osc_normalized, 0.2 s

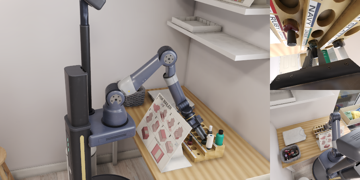R 512 -289 106, 28 -71 -64, 93 37 0, 19. Base. Camera -482 -1271 1034, 42 80 -44, 89 -45 4

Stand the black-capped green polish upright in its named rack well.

[0.000, 0.002, -0.002, 0.000, 0.000, 0.000, 0.45, 0.000, 0.000, 0.000]
